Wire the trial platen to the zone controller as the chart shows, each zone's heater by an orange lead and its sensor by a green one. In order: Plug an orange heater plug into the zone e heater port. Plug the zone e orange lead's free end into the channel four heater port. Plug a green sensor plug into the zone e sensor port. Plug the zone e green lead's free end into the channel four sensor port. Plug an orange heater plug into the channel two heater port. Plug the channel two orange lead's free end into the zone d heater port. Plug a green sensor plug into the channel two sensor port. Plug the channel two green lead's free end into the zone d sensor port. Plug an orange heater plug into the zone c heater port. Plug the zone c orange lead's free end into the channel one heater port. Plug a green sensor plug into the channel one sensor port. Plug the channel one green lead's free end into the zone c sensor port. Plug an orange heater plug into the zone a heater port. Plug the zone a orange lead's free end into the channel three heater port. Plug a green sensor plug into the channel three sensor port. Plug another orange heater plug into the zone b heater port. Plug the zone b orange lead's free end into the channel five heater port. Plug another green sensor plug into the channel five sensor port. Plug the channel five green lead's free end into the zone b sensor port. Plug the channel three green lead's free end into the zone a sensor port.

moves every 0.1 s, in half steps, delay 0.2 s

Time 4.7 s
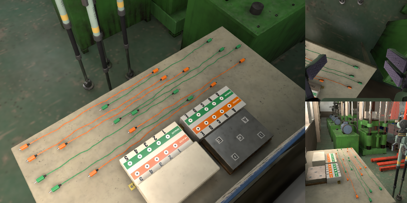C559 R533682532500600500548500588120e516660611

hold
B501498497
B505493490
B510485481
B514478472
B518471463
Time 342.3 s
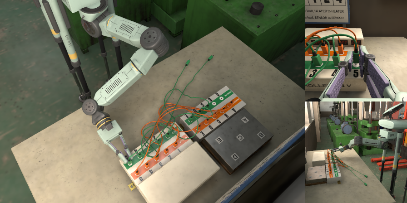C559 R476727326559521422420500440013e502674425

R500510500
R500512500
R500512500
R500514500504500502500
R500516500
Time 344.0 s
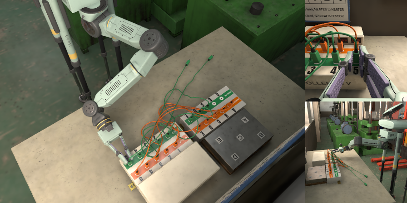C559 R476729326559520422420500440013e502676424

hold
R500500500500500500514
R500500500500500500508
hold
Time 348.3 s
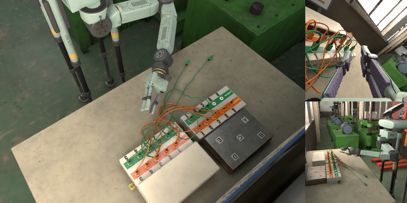C559 R498711373473514405426434511021e516698520

R544504576528520517500
R547510577529522511500
R553510578529524504500
R551510576527526497500
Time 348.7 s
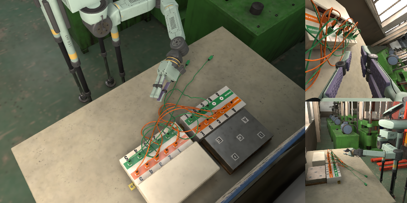C559 R507712389459528413437422505021e511696529

R545510574528526491500
R541512569527526487500
R537510562524526482500
R532510558521526481500
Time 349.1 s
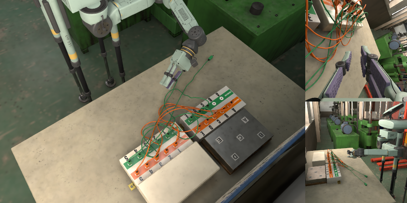C559 R518714406446545429436424501021e510688530

R529512553520526479500e506454477
R527514551520528477500
R528512549519526475500
R529512546519526475500
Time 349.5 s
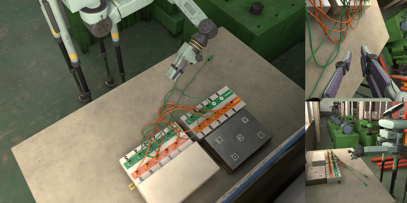C559 R524716418442562447426433503021e511680527

R526512543519526475500
R522514540517524474500
R522512540517524474500
R522508540517524474500
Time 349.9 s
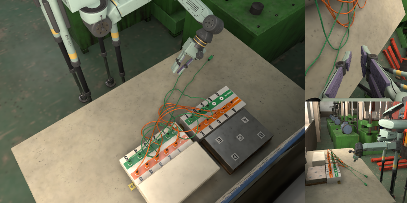C559 R530719428446578467416446509021e511673523

R521508539517524472500
R520510537515522473500e492478498
R521512539515522473500e491484501
R521512539515522473500e491484504
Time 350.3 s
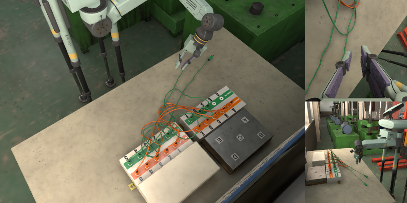C559 R535721437459590485410462519021e510667521

R520510540515522473500e494498509
R519510538515522473500e495502513
R520514537514522471500e489496512
R521514539516522470500
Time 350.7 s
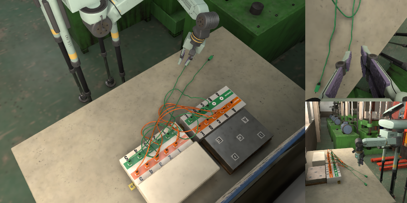C559 R539723446476597500407477530021e508664523

R521516541514520471500e483492518
R521518541514520474500e491514526
R518524541512518478500e490520528
R515526536509514482500e488512525
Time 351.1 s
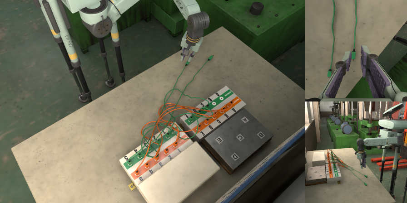C559 R543726454498599513410493543021e505663526

R510524525507506488500
R505520514
R503512505500500500500
hold
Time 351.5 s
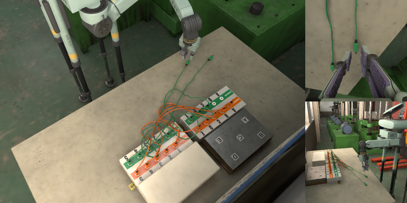C559 R546732460510598518413500550021e503666531

hold
hold
R500506500
R500514500
R500528500
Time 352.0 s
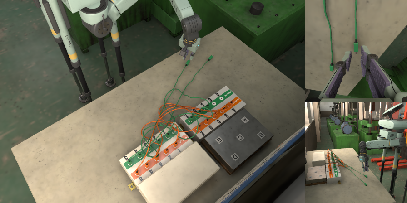C559 R547732461510598518413500550021e503667532

R501540502499498498500
R501546502
R500542500
R500534500
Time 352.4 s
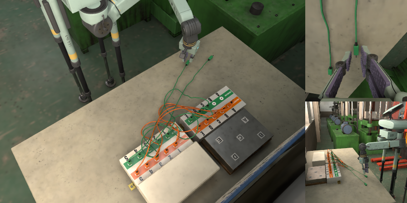C559 R547738461510598518413500549021e504669532

R500522500
hold
hold
hold
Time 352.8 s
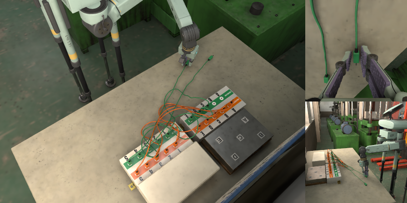C559 R547745461510598518413500549021e505673532

hold
R499500498
hold
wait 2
R500500500500500500479
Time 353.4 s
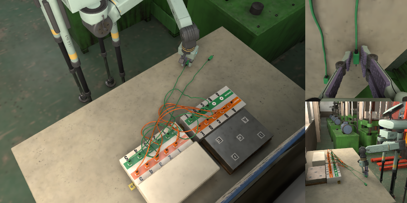C559 R547745461510598518413500549021e505673532

hold
hold
hold
hold
hold
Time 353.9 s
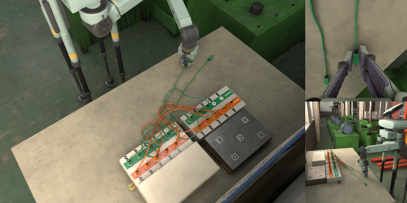C559 R547745461510598518413500549014e505673532

hold
hold
R500492500
R501480497499502503500
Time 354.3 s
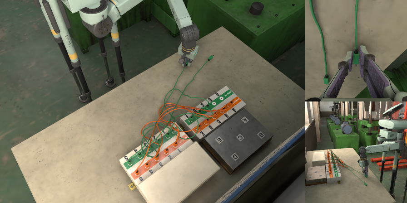C559 R547745461510598518413500549013e505673532

R501468494491504508500
R500460493486504515500
R502456492480506521500
R499460488476508526500
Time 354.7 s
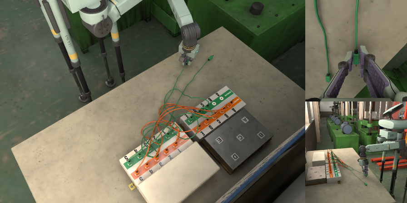C559 R547742460508598515413499550013e504672532

R501464487473508528500
R501468487475506527500
R500468486475504527500
R497470485475504527500
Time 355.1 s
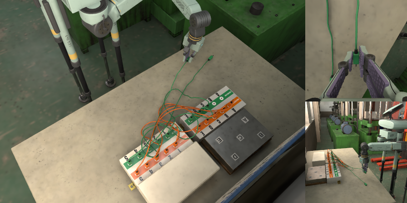C559 R547733458491600499417493555013e504676535

R498472487473502528500
R498474487474502525500
R499474484474500525500
R499474484473500528500
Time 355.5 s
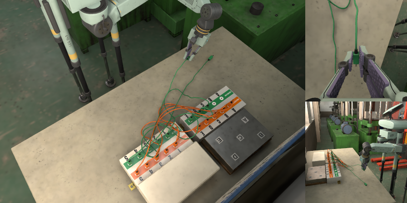C559 R546726455472594480420488559013e505682535

R500476486473498528500
R500476486475498527500
R500474483475496527500
R499476481475494527500
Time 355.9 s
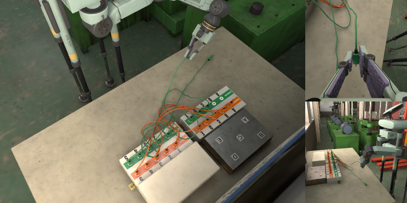C559 R546721452454581463423485561013e508690533

R502476482474492525500
R502474482474492525500
R501476480475490527500
R501478480475490527500
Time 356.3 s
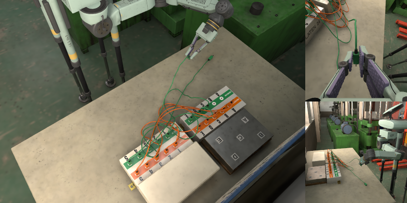C559 R546715448443563447423482562013e510697531

R502478482475488527500
R504478481476486526500e492536506
R504480478478484525500
R505480475478482525500
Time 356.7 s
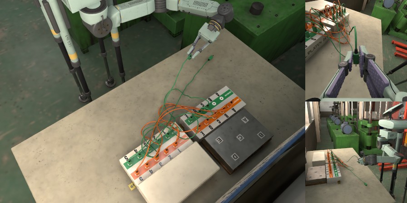C559 R547710444437539433423478560013e510706530

R506480477477480523500
R507482478477478523500
R509482477480476523500
R510484476481474522500
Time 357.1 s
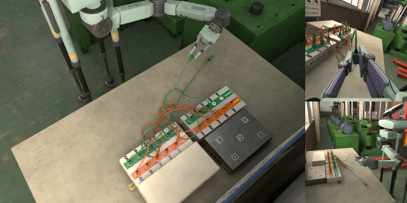C559 R548706439442517421420473553013e507714532

R510486476482472520500
R509488474483470518500
R511490473487470516500e465536519
R513492472488468515500e465534519
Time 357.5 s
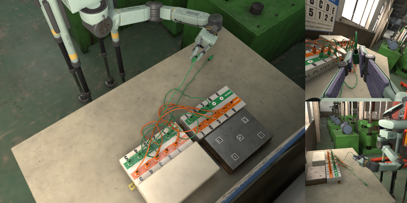C559 R550703434456496410416467542013e501724535

R511496471489466512500e465534519
R513500469492464510500e465532519
R513500469496462508500
R513502469499462506500
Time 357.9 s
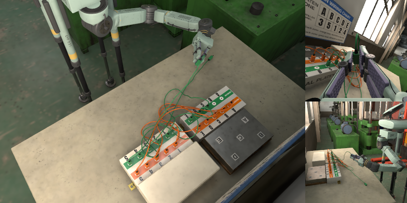C559 R552701428479484404412460526013e494732539

R515506468503462501500
R518510469506464498500
R516514467511464495500
R514518467514464493500
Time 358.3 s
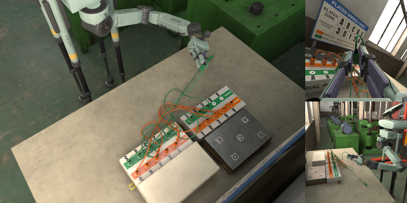C559 R555701421506482402410457502013e489735542

R514520467518468490500
R515524466520470491500
R516526467524472489500
R516528470527474487500
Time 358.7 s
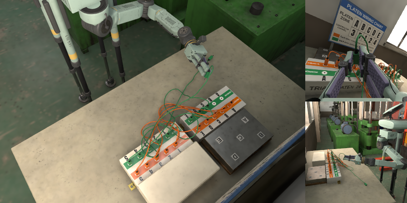C559 R559704414530490405411462475013e491724547

R515530468530478487500
R518532469531480489500
R518536466533482488500
R520538465533486488500
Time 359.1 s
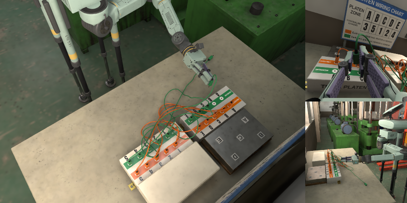C559 R562710407547503412415477454013e499693544

R520542465529488490500
R518540466522492493500e530458429
R513532472511496498500e525502462
R510522479e518520480
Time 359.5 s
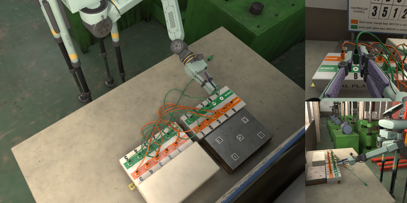C559 R566718400557517420419496442013e507668527

R504510488e509514492
Re503506498
hold
hold
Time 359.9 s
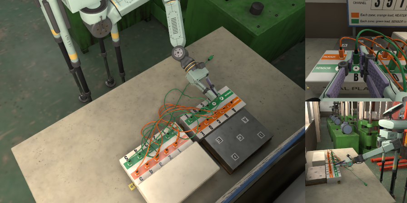C559 R568723395558520421420499440013e511670521

R500504500502500499500
R502508499
R502510499
R501510502
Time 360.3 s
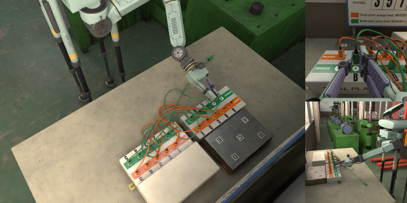C559 R568723395558520422420500440013e511670521

R499508503
R498508501
R500508500
R500506500
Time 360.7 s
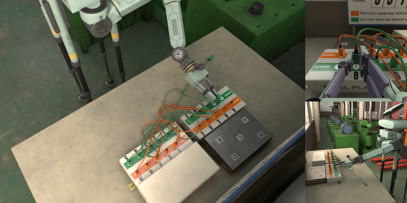C559 R568725395559520422420500440013e511671521

hold
hold
R502502499
R501502497
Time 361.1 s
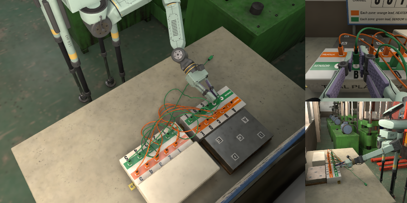C559 R568726395559520421420500440013e512673521

R501504497
R500504500
R500504500
hold
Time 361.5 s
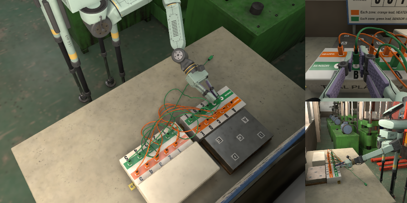C559 R569726395559520422420500440013e512673521

hold
R500506500
R500510500
R501512502501500502500
R501512502
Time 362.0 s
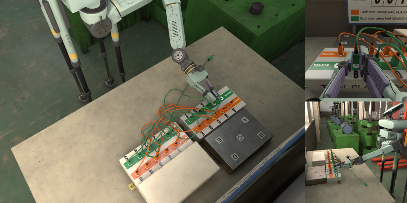C559 R569727395559520422420500440013e512673521

R502512499
R502514499504500502500
R502516499
R502520499
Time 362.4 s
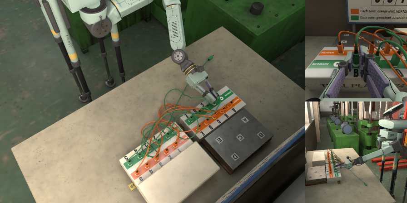C559 R569728395559520421420500440013e512675521

R502518499
R502518499
R502518499505500504500
hold
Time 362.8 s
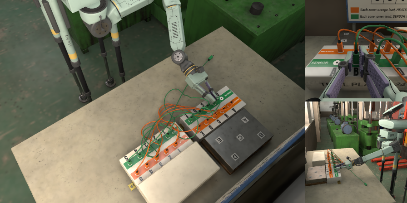C559 R569729395559520421420500440013e513676521

hold
hold
R502514499501500502500
R502508499500500500500
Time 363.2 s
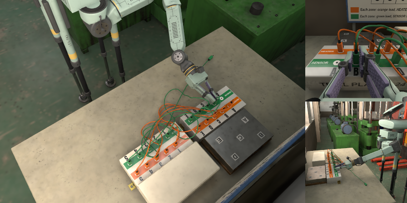C559 R569729395559521422420501440013e513675521

R500502500
R500496500501500502500
hold
hold
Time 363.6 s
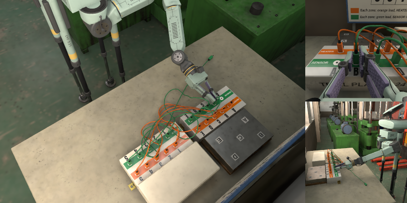C559 R569729395559520421420500440013e513676521

R500498500500500500515
R499498503500500500508
hold
R500502500
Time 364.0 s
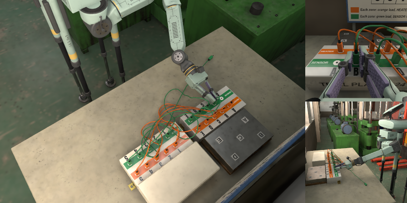C559 R569729395558521422420500440014e513675521

hold
hold
hold
hold
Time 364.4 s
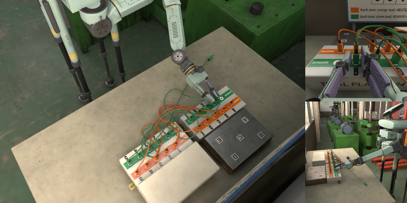C559 R569729395558521422420500440021e512675521

R496500505
R490496514
R482490527
R473484535
R472476538
R476470536
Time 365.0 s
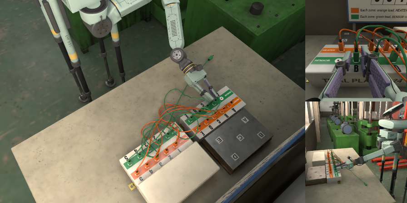C559 R567728398559521422420500440021e511674524

R482474527
R487482513
R493492504
hold
